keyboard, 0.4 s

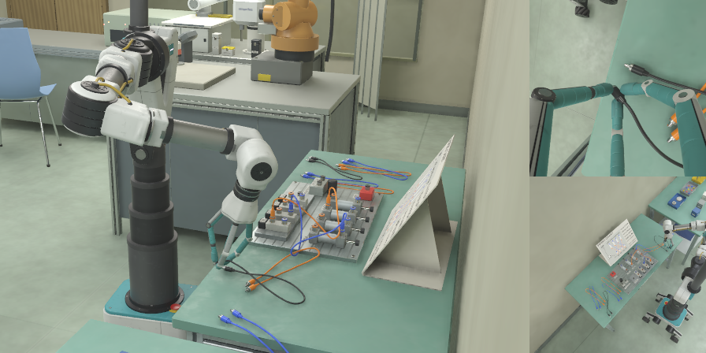R -87 745 1376, -29 94 18, 79 34 -51, 11, tips 0 -13 199, 10 5 199, -10 5 199. Base. Camera 787, 1 36 93, 100 -3 0

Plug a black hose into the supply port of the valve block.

> d13 r70 w26 k1 l1 x11 thumb 0 2 -1 index -1 0 0 middle 1 -1 0
